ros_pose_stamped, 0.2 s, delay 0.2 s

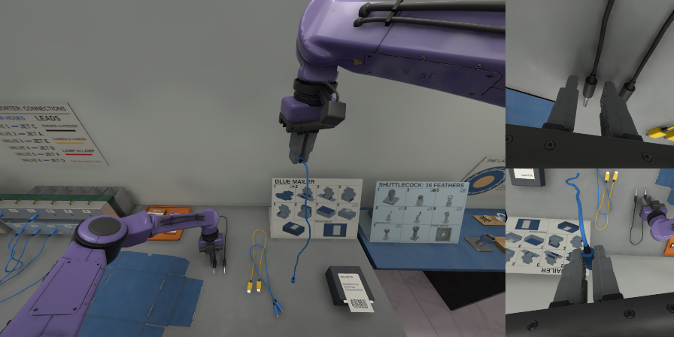R 449 -102 578, 4 1 -100, -22 97 0, 13. L 463 168 23, -37 -5 -93, 12 -99 0, 28. Base. Head 0 38. Camera 137 0 787, 79 0 -62, 0 -100 0
right_pose: {position: {x: 0.4494, y: -0.1022, z: 0.5784}, orientation: {x: -0.113, y: 0.993, z: 0.002, w: 0.019}}
right_gripper: {position: 0.0128}
left_pose: {position: {x: 0.4632, y: 0.1677, z: 0.0232}, orientation: {x: 0.980, y: 0.061, z: -0.191, w: 0.012}}
left_gripper: {position: 0.0285}
base: {forward: 0.0000, left: 0.0000, turn_left: 0.000}
head: {pan: 0.000, tilt: 0.665}

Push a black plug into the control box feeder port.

right_pose: {position: {x: 0.4493, y: -0.1022, z: 0.5785}, orientation: {x: -0.113, y: 0.993, z: 0.002, w: 0.019}}
right_gripper: {position: 0.0001}
left_pose: {position: {x: 0.4612, y: 0.1681, z: 0.0165}, orientation: {x: 0.980, y: 0.062, z: -0.190, w: 0.012}}
head: {pan: -0.001, tilt: 0.664}
